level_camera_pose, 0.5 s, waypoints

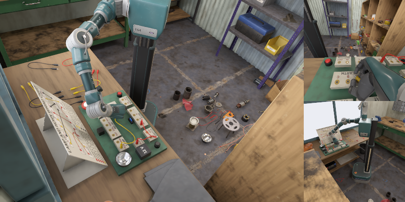R -62 962 774, -12 86 51, 98 0 22, 8, tips 18 31 107, 18 64 108, 7 43 74, -10 40 66, -21 39 60. Base. Camera 1791, 10 74 67, 99 -14 0
R485740444488586551598500522008t500500500i500500500m500500500r500500500l500500500 B500500500

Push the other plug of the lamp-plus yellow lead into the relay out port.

R486741439504586552600500492008l501500499
